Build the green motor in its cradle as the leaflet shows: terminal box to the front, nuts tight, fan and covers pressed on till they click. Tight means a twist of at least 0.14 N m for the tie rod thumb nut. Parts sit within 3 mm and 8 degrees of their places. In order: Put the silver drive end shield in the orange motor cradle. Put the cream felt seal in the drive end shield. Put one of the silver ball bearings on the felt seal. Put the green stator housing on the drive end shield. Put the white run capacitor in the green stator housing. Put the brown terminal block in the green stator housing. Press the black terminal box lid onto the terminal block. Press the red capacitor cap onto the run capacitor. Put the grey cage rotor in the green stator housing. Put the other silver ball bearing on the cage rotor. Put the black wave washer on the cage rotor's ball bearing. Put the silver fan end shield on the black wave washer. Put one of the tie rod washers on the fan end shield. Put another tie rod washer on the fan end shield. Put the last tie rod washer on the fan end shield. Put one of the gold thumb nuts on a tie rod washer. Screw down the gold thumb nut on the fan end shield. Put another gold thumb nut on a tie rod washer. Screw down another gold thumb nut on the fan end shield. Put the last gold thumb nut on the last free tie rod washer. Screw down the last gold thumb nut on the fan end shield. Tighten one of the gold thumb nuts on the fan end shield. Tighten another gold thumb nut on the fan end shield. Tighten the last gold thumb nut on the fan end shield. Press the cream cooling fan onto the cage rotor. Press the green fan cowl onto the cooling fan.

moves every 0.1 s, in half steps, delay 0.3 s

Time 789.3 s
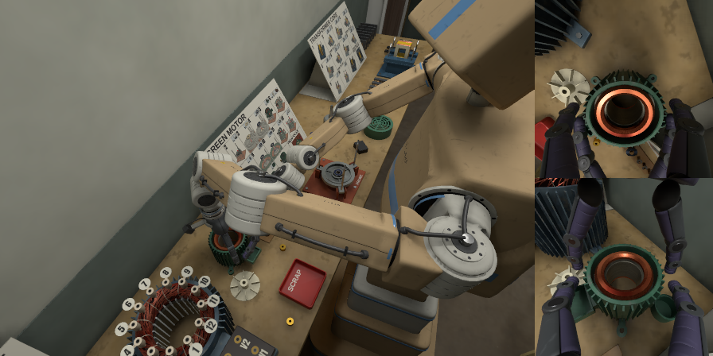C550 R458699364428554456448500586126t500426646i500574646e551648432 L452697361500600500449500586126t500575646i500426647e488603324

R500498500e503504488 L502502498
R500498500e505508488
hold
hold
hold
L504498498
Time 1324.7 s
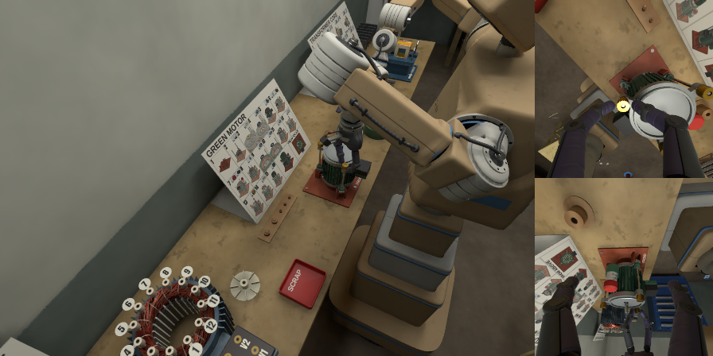C550 R563673461470584455583500444126t500425646i500574647e621595529 L543674408500600501443500582024t500520646i500479647e522573368

L502498496500390500500e496508500
L500498496500390500500e498506500
L500498498500392500500e496508500
L502498498500390500500e494512498
L502498498500388500500e494512498
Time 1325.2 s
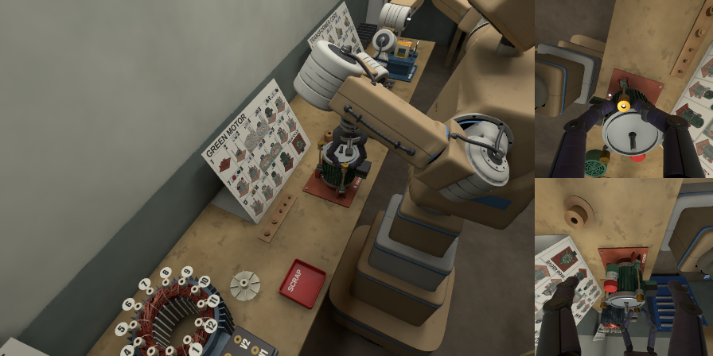C550 R563673461470584455583500444126t500425646i500574647e621595529 L543674407500600501400499508025t500521646i500479647e520575367

L502496498500392500500e492510498
L502496498500390500500e492510498
L502498498502390500500e492510498
L502500498502388500500e492512498
L500498496500390500500i500499500e494510498
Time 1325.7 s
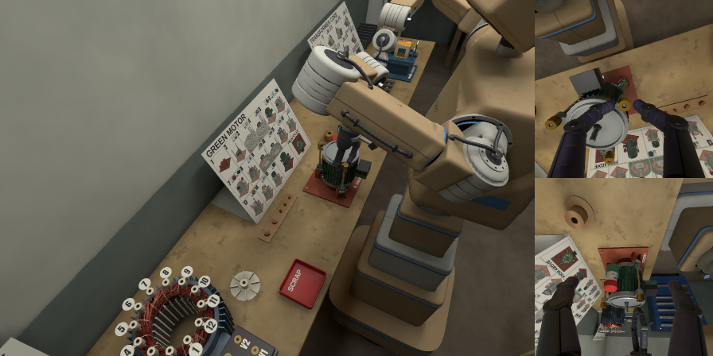C550 R563673461470584455583500444126t500425646i500574647e621595529 L543674407499600500445499416025t500521646i500479647e519578367

L500500496500396498500e494512498
L502500498500420500500
L502500498500452500500
L502500498500476500500
Li500498500
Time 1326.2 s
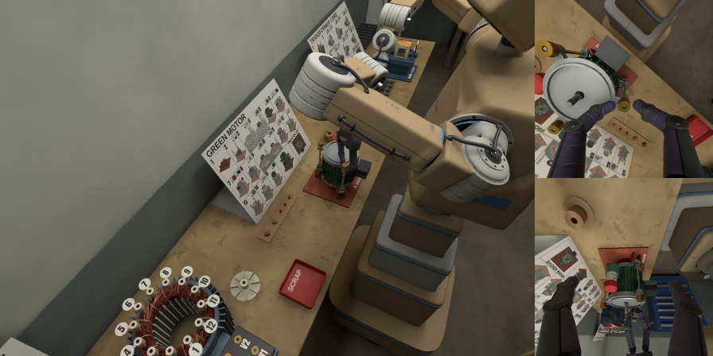C550 R563673461470584455583500444126t500425646i500574647e621595529 L543674407499600500533500406025t500521646i500480646e518580367

hold
hold
L502500498t500494500i500503501
L502502498
Lt500494500i500504501
Lt500499500i500504501
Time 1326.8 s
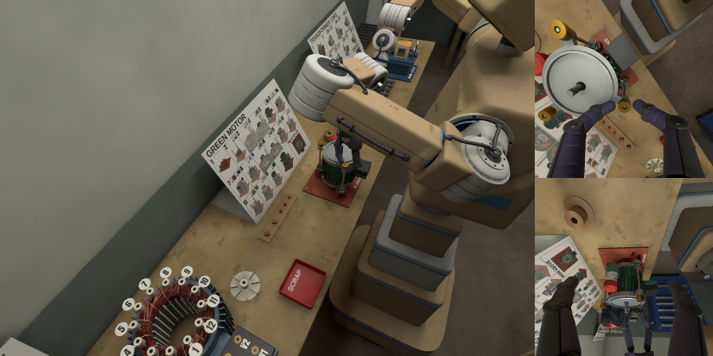C550 R563673461470584455583499444126t500425646i500574647e621595529 L544675407500600500543500410023t500520646i500481646e517580367

Li500505500
Lt500497499i500502499
Lt500492497i500506497
Lt500489496i500510495
L502498498502502500500t500494498i500505498
L500498498502514500500
L500498498500530500500
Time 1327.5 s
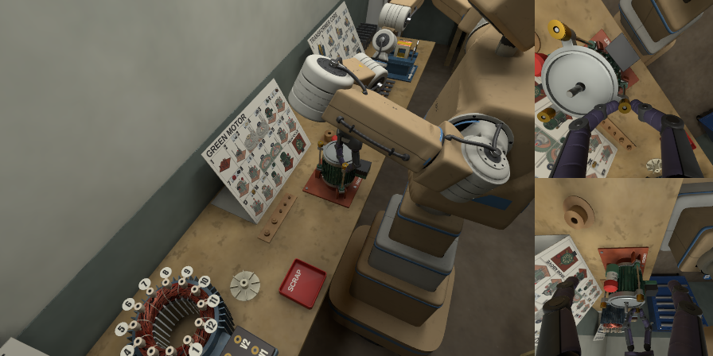C550 R563673461470584455583499444126t500425646i500574647e621595529 L544675407500600499543500410013t500516646i500486646e517581367

L500498498500552500500
L502498498500572500500
L500498498500582502500e506490502
L500498498500586502500t500494498i500506498e506488502
L502498498500586500500i500506498e504492500
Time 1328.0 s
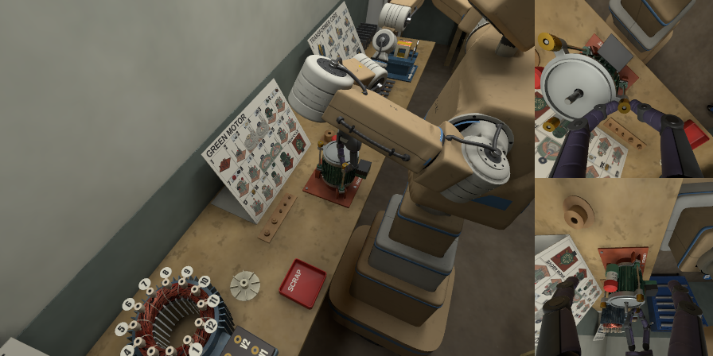C550 R563673461470584455583500444126t500425646i500574647e621595529 L543675407500600500516500401013t500516646i500486646e517581367

L502498498500586500500t500494498i500508497e502494500
L500498498500584500500t500493497e504494500
L502498496500584500500t500493497i500509496e504494500
L502498496500584500500t500493497e504494500
L502498498500586500500t500493497i500510496e504494502
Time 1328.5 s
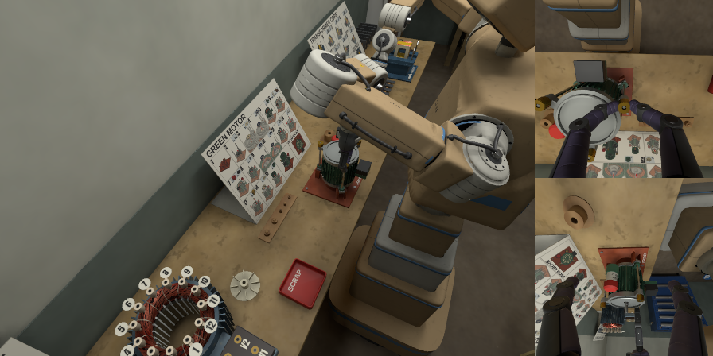C550 R563673461470584455583499444126t500425646i500574647e621595529 L543675407499600500449500414008t500513646i500488645e519578367

L502496498500586500500e504494502
L502496498500586500500e504492502
L500498498500584502500
L500498498502586502500
L500496496502586500500
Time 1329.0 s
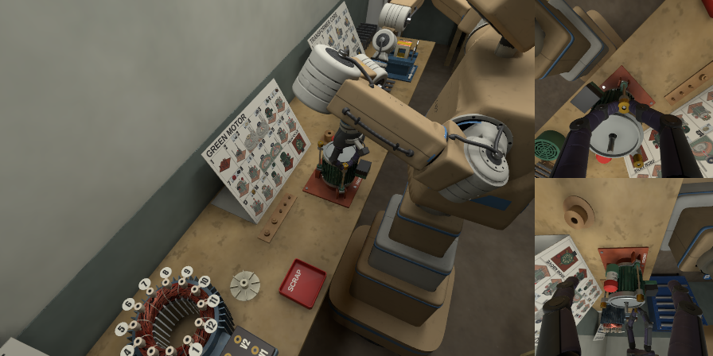C550 R563673461470584455583500444126t500425646i500574647e621595529 L543675407500600500402500480007t500513645i500489645e520576368

L500496496500586500500
L500496498500584500500e508490504
L502496498500584502500
L502496498500586502500
L502498496500586500500
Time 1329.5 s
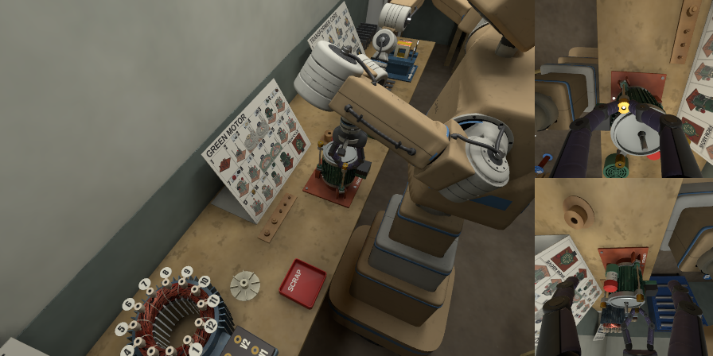C550 R563673461470584455583499444126t500425646i500574647e621595529 L543675407500600501416500554007t500512645i500488645e521574368

L500496498500584500500
L500496498500586500500
L502496498500584500500e508490500
L502496498500586500500e508488500
L500496498502584500500e506490500
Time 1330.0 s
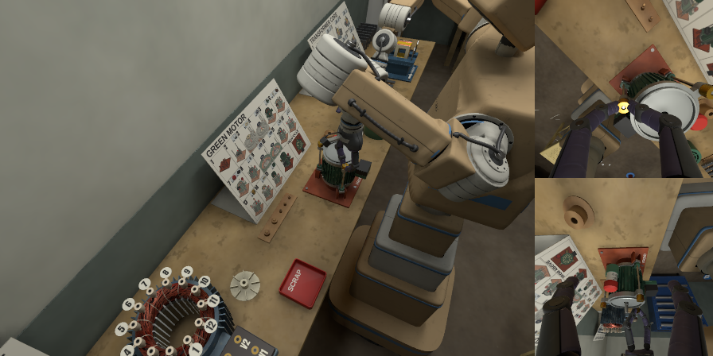C550 R563673461470584455583499444126t500425646i500574647e621595529 L543675408500600500476500597006t500511645i500489645e522573368

L500498498502586500500
L502498498500584500500
L502496498500586500500
L500496498500584500500
L500496498500584500500
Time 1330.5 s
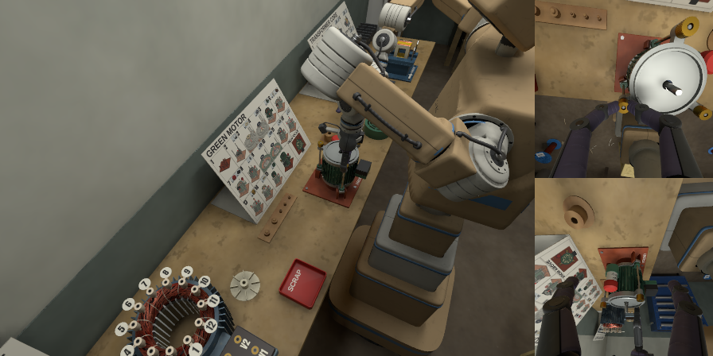C550 R563673461470584455583499444126t500425646i500574647e621595529 L543675408501600500550499586006t500511645i500489645e524570369

L500496498500586500500e510490502
L500496498502586500500e510488502
L502496498502584500500
L502496498500586500500
L502498498500584500500
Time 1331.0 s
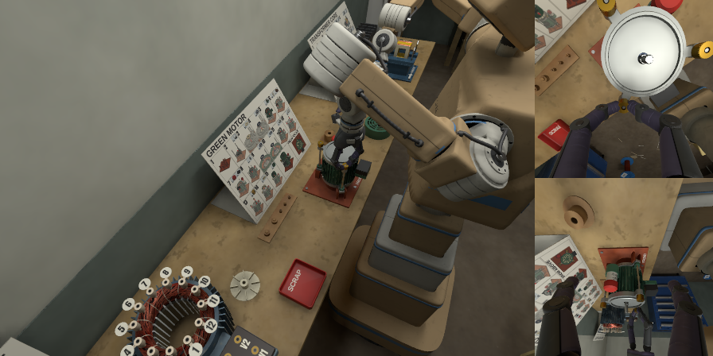C550 R563673461470584455583500444126t500425646i500574647e621595529 L544675407501600499596500528006t500512645i500489645e526568369

L502496498500582500500
L502496498500564500500
L502498498500544500500
L502498498502522500500
hold
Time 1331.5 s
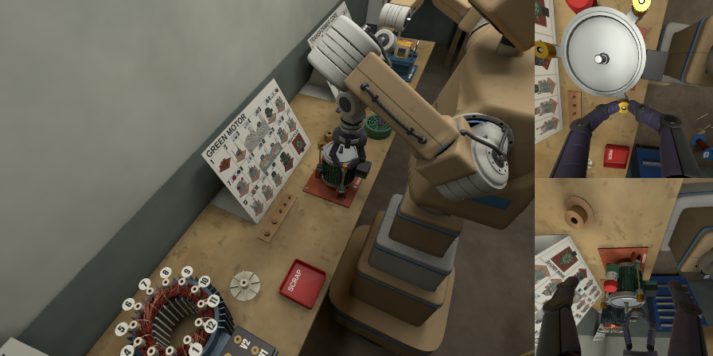C550 R563673461470584455583499444126t500425646i500574647e621595529 L544675407500600499592500461006t500512645i500489645e527567370

hold
L502496498500500500500t500496499i500508497
Lt500499500i500503499
Lt500501500i500499500
L502496498t500503500i500497500
Lt500505500i500495500
Lt500506500i500493500
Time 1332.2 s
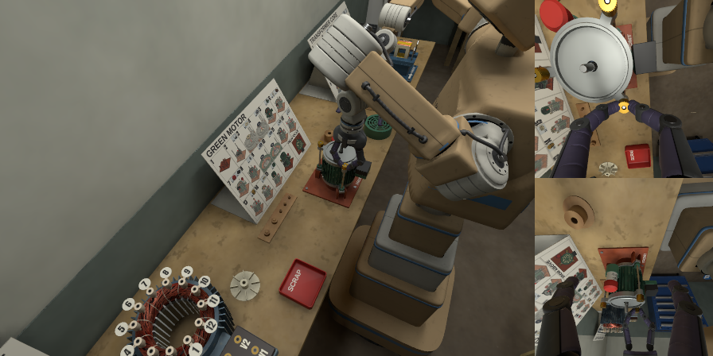C550 R563673461470584455583499444126t500425646i500574647e621595529 L544675407500600500582500443008t500513645i500488646e527567370

Li500494501
Lt500503501
hold
hold
L500496498500486500500t500501500
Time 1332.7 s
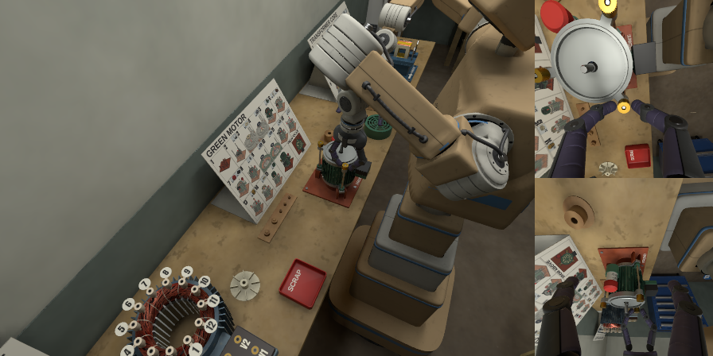C550 R563673461470584455583499444126t500425646i500574647e621595529 L544675407500600500582500443022t500519645i500481646e527567369

L500496498500468500500
L502498496500438500500e500502500
L502498496500412500500
L502498496500398500500
L500498498500392500500
L500500498500394500500
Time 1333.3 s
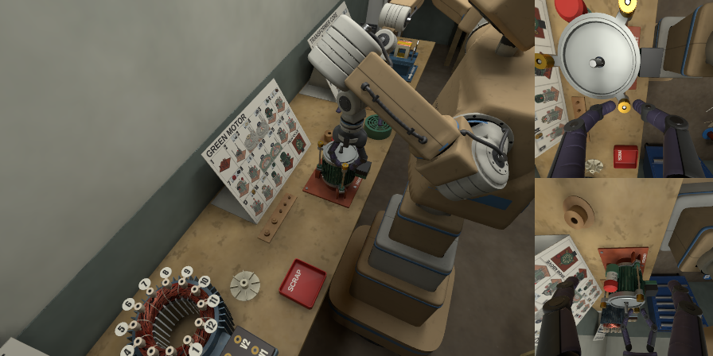C550 R563673461470584455583499444126t500425646i500574647e621595529 L544675407500600500596500471024t500521646i500480647e527567369

L500498498500398500500e494508500
L502498498500424500500
L502498496500450500500
L502500496500476500500
hold
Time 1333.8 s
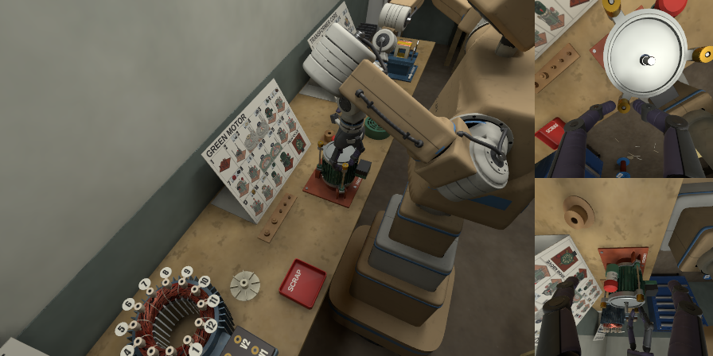C550 R563673461470584455583499444126t500425646i500574647e621595529 L543675408501600500581499559024t500521646i500480647e525569369

hold
hold
hold
hold
hold
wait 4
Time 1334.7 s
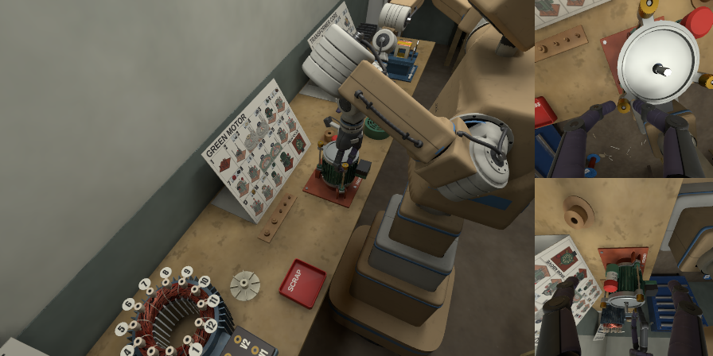C550 R563673461470584455583499444126t500425646i500574647e621595529 L543675408501600500571500571024t500521646i500480647e524570369

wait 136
Lt500495500i500505500
hold
Lt500495500i500505500
Lt500495500i500505500
Lt500495500i500505500
Lt500495500i500506500
Lt500497499i500505498
Lt500494497i500510495
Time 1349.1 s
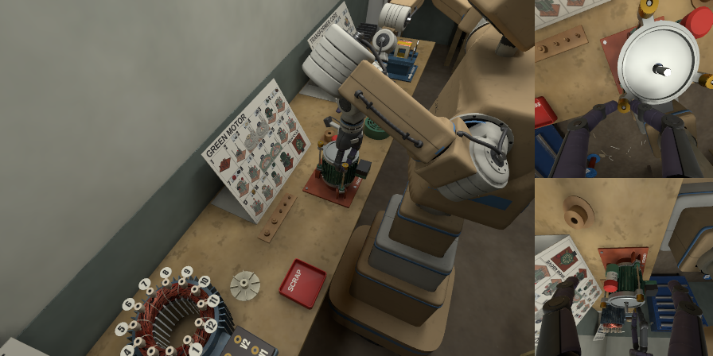C550 R563673461470584455583500444126t500425646i500574647e621595529 L543675408501600500571500571013t500515646i500485647e524570369

Lt500491495i500514493
Li500513494
Li500513495
Lt500491497
hold
hold
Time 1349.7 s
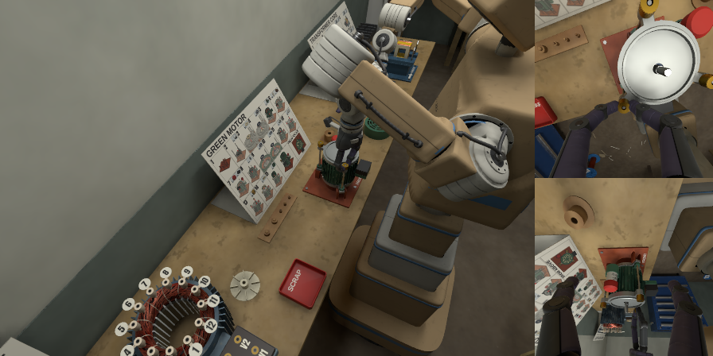C550 R563673461470584455583499444126t500425646i500574647e621595529 L543675408501600500571500571010t500514646i500487646e524570369

Lt500489495i500516493
Lt500483492i500525488
Lt500481491i500528486
Li500528485
hold
Li500525487
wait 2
L502498498502512502500
L500498498502526502500
L500498498500536500500
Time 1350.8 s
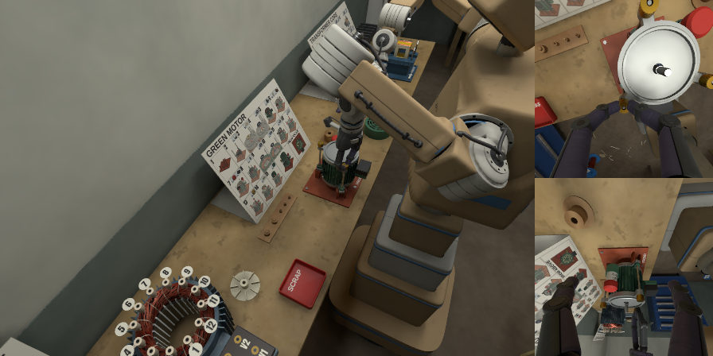C550 R563673461470584455583499444126t500425646i500574647e621595529 L543675408501600500571500571005t500511645i500490646e524570369

L500498498500540500500
L502498498500540500500
L502498498500540500500
L502498498500540500500
L502498498500540500500e506494502
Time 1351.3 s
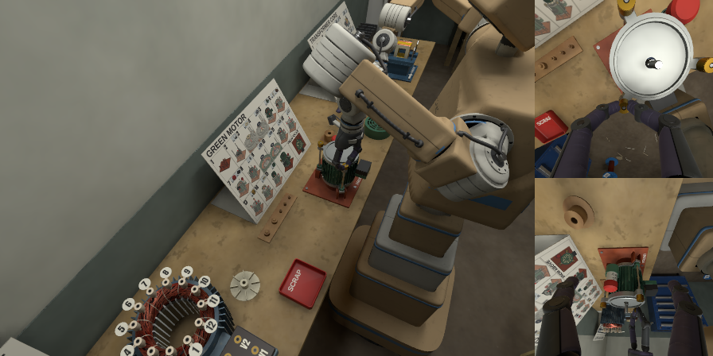C550 R563673461470584455583500444126t500425646i500574647e621595529 L543675408500600500585500553005t500511645i500490646e525569369

L502498498500540500500
L502498498500540500500
L502498498500540500500
L502498498500540500500
L502498498500538500500
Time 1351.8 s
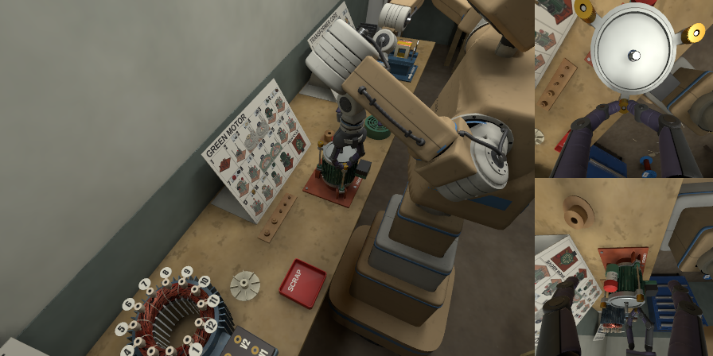C550 R563673461470584455583500444126t500425646i500574647e621595529 L544675408500600500599500516005t500511645i500490646e526568369

L502498498500538500500
L502498498500540500500
L500498498500540500500
L500498498502538500500
L502498498502538500500
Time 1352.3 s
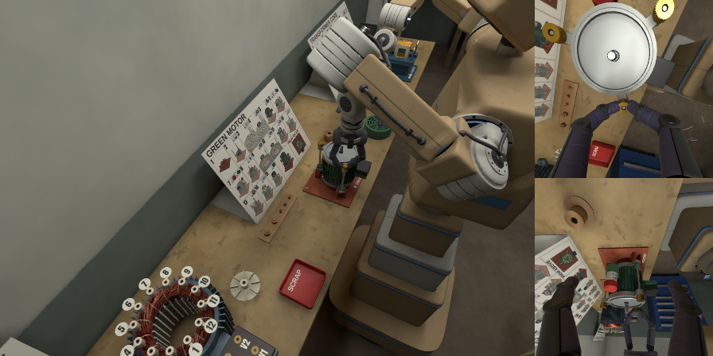C550 R563673461470584455583500444126t500425646i500574647e621595529 L544675407500600499599500484005t500511645i500490646e527568370

L502498498500538500500e506494504
L502498498500534500500
L502498498500520500500
L500498498500506500500
hold
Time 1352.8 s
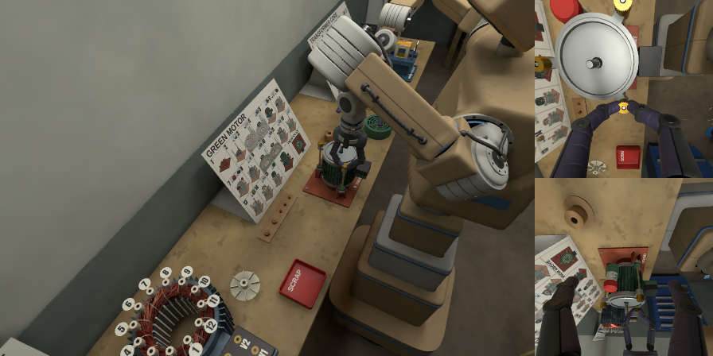C550 R563673461470584455583499444126t500425646i500574647e621595529 L544675407500600500585500448005t500511645i500490646e528566370

hold
Lt500487494i500519491
Lt500495498i500507497
Lt500501500i500499500
Lt500503500i500497500
L502500498t500507500i500492500
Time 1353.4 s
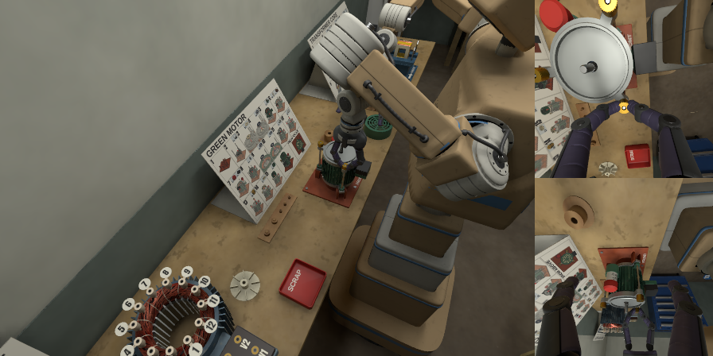C550 R563673461470584455583500444126t500425646i500574647e621595529 L544675407500600500582500443005t500511645i500490646e528566370

Li500493500
Lt500504500
Li500497501
hold
hold
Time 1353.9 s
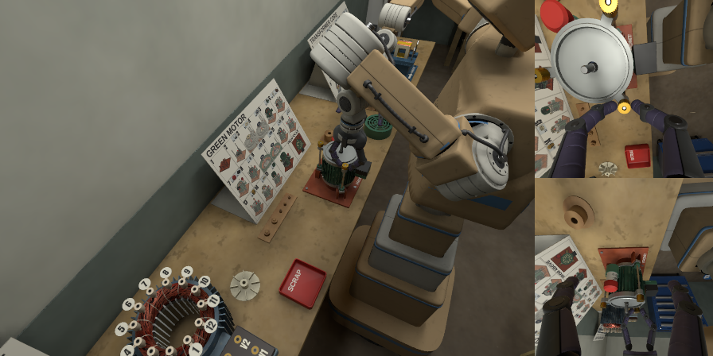C550 R563673461470584455583499444126t500425646i500574647e621595529 L544675408500600500582500443022t500520646i500481646e528566370

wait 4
L500496496
L502494498500498500500
L502494498500486500500
L502494498500470500500
L502496498500438500500
L502496498500410500500
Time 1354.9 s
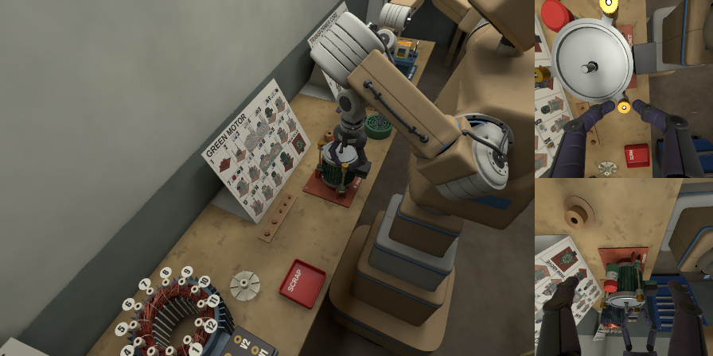C550 R563673461470584455583499444126t500425646i500574647e621595529 L544675408500600499583500444024t500520646i500480647e528566370

L500498496500394500500e492508496
L500498496500390500500e492508496
L502498496500390500500e492508496
L502498496502392500500e490510496
L502498496500390500500
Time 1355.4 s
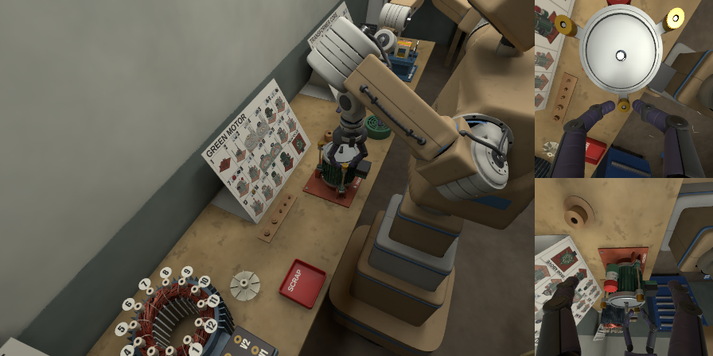C550 R563673461470584455583499444126t500425646i500574647e621595529 L544674408501600499598500520024t500520646i500480647e526568369

L502498498500390500500
L502498498500392500500
L500498498500392500500e494508500
L500498498500394500500
L500498498500394500500t500502501
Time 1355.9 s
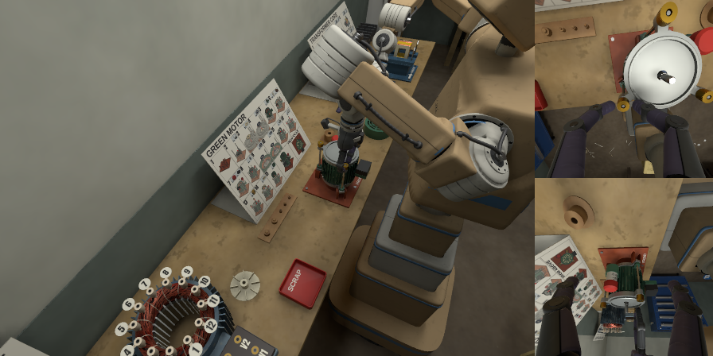C550 R563673461470584455583499444126t500425646i500574647e621595529 L543674408501600500538499593023t500520645i500480647e523570368

L502500498500392500500
L502500498500390500500
L500498498500390500500e496508500
L500498498500392500500e498506500
L502498496500392500500e496508500
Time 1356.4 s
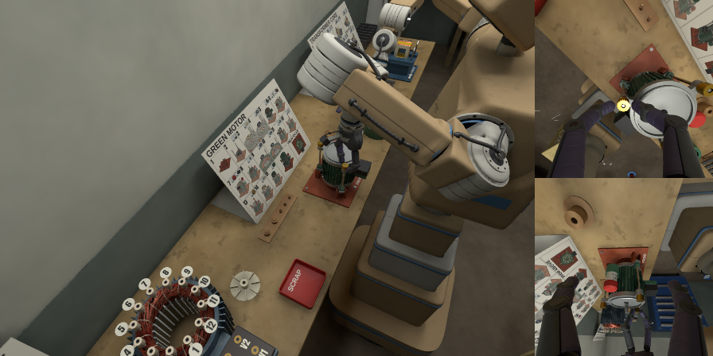C550 R563673461470584455583499444126t500425646i500574647e621595529 L543674408500600501445499583023t500519645i500480647e521573367

L502498496500390500500e494512498
L502498496500392500500e492512498
L500498496500390500500e492512498
L500496498500392500500e492510498
L502498498500396498500e494510498
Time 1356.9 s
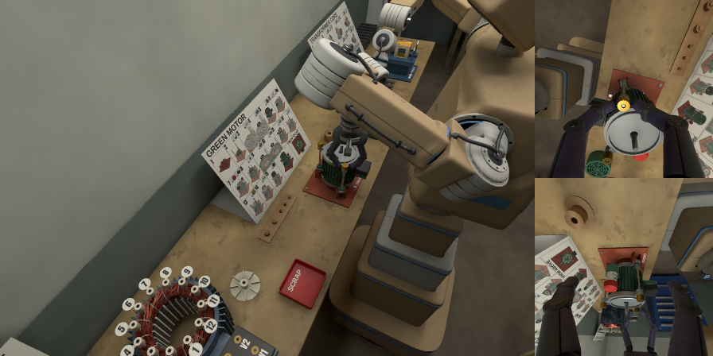C550 R563673461470584455583500444126t500425646i500574647e621595529 L543674407499600501400499501025t500521646i500480647e520575367

L502498498500422498500
L502498498500450500500
L502500498500476500500
L500502498
L500502498
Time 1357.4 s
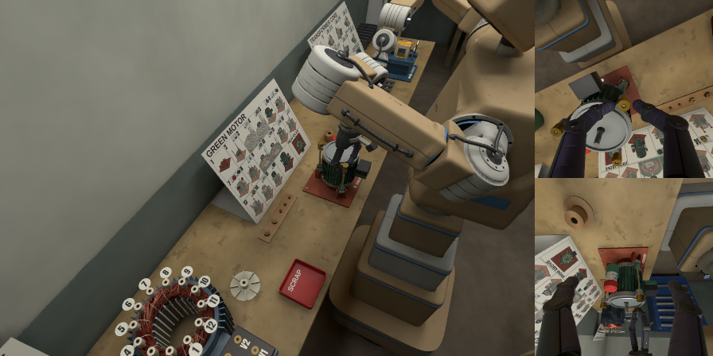C550 R563673461470584455583499444126t500425646i500574647e621595529 L543674407500600500425500434025t500521646i500480647e519577367

L500502496
L502500496
hold
hold
hold
